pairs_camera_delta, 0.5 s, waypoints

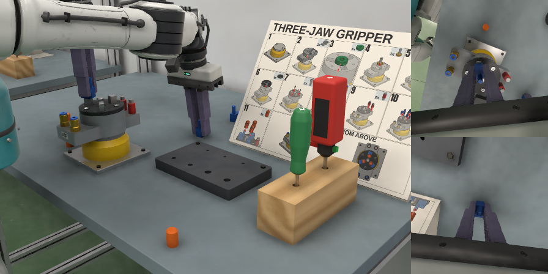R -10 -19 1127, 11 88 46, -81 -19 56, 17. L -251 -102 986, 4 92 38, 27 -37 89, 17. Base. Camera 414, -3 -93 -37

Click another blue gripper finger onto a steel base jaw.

R: rotation rx=+0.0 ry=+0.0 rz=+0.0 grip=-17 | L: position x=+0 y=+6 z=+1 grip=-17 | base forward=+0 left=+0 turn_left=+0.0
